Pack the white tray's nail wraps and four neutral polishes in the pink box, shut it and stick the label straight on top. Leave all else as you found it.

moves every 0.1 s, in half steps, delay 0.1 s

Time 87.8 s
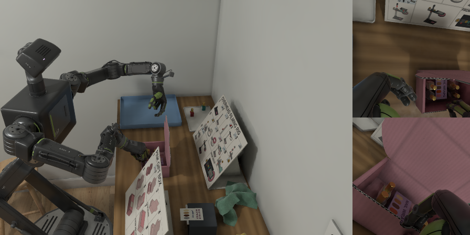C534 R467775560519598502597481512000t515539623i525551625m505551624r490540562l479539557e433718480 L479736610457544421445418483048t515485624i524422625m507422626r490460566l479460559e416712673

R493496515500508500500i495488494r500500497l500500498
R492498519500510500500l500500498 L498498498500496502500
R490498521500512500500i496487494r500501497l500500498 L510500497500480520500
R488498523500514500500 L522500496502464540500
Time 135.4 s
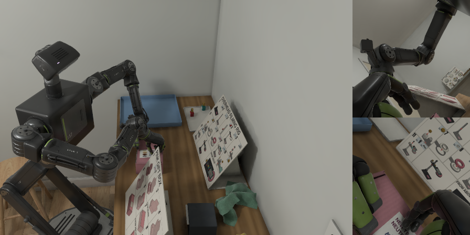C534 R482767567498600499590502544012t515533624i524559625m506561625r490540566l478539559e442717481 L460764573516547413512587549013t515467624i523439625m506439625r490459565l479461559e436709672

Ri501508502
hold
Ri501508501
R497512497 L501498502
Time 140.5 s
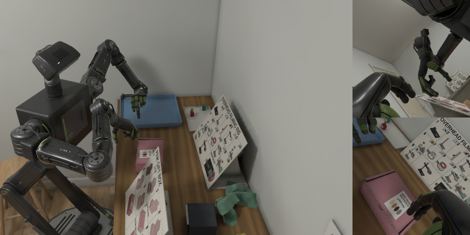C534 R449739554497600498589503545060t515510625i524585626m506584626r490540566l478539559e440704468 L457741613516547413512587549060t515491624i523416625m506416625r490459566l479461559e412682677

hold
hold
hold
hold
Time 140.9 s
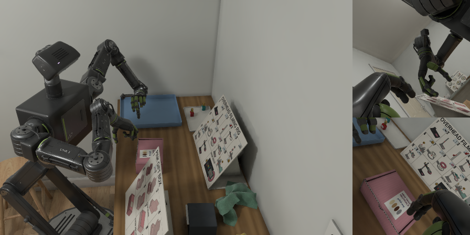C534 R449739554497600498589503545060t515510625i524585626m506584626r490540566l478539559e440704468 L457741613516547413512587549060t515491624i523416625m506416625r490459566l479461559e412682677

hold
hold
hold
hold
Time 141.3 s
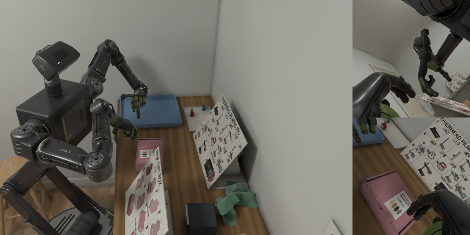C534 R449739554497600498589503545060t515510625i524585626m506584626r490540566l478539559e440704468 L457741613516547413512587549060t515491624i523416625m506416625r490459566l479461559e412682677

done
